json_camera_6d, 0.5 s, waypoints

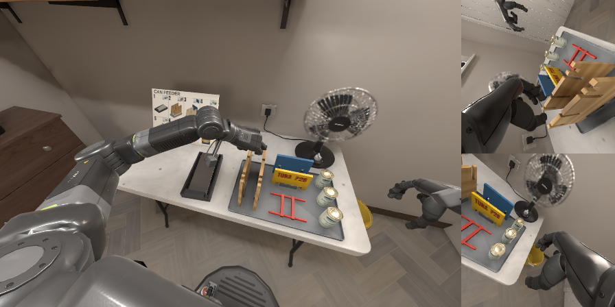R 451 145 401, 2 70 71, 28 -69 67, 68, tips 15 6 124, 24 88 126, 7 89 125, -10 40 66, -21 39 60. L 78 -15 579, 20 19 96, -96 -16 23, 26, tips 15 -26 124, 24 -67 125, 6 -68 125, -10 -40 66, -21 -39 59. Base. Head 20 43. Camera 645, -1 -70 -72
{"right": {"position": [0.451, 0.145, 0.401], "rotation": [-0.961, -0.185, 0.206, 0.277, -0.686, 0.673], "gripper": 0.068, "thumb": [0.015, 0.006, 0.124], "index": [0.024, 0.088, 0.126], "middle": [0.007, 0.089, 0.125], "ring": [-0.010, 0.040, 0.066], "little": [-0.021, 0.039, 0.060]}, "left": {"position": [0.078, -0.015, 0.579], "rotation": [-0.200, 0.969, -0.146, -0.959, -0.163, 0.230], "gripper": 0.026, "thumb": [0.015, -0.026, 0.124], "index": [0.024, -0.067, 0.125], "middle": [0.006, -0.068, 0.125], "ring": [-0.010, -0.040, 0.066], "little": [-0.021, -0.039, 0.059]}, "base": [0.000, 0.000, 0.000], "head": [0.349, 0.758]}

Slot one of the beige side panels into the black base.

{"right": {"position": [0.447, 0.153, 0.419], "rotation": [-0.961, -0.186, 0.204, 0.276, -0.689, 0.671], "gripper": 0.067, "thumb": [0.015, 0.006, 0.124], "index": [0.024, 0.089, 0.126], "middle": [0.006, 0.088, 0.125], "ring": [-0.010, 0.041, 0.067], "little": [-0.021, 0.039, 0.060]}, "left": {"position": [0.069, 0.014, 0.612], "rotation": [-0.306, 0.949, -0.080, -0.919, -0.273, 0.284], "gripper": 0.028, "thumb": [0.015, -0.025, 0.124], "index": [0.024, -0.069, 0.126], "middle": [0.006, -0.069, 0.125], "ring": [-0.010, -0.040, 0.067], "little": [-0.021, -0.039, 0.060]}, "base": [0.000, 0.000, -0.001], "head": [0.349, 0.758]}
